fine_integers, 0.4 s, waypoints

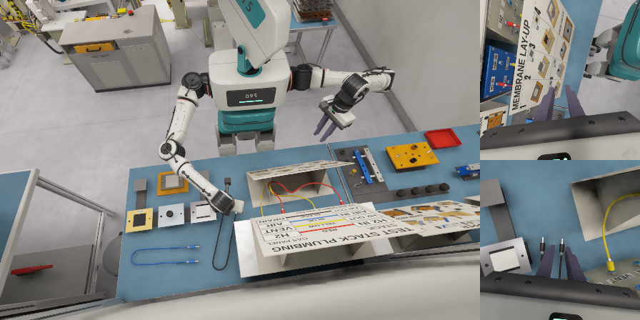R 518 -114 65, -18 14 -97, 34 94 7, 26. L 317 274 297, 5 -12 -99, -91 -41 0, 28. Base. Camera 795 -100 1060, -46 3 -89, 9 100 -1
51778,-11374,6458,-4944,-28873,-1633,2629,31701,27444,29736,25710,-16643,1713,2820,0,0,0

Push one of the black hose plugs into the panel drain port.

52208,-10986,4268,-4830,-28837,-1536,3329,31701,27484,29741,25726,-16607,1711,2820,21,1,-5
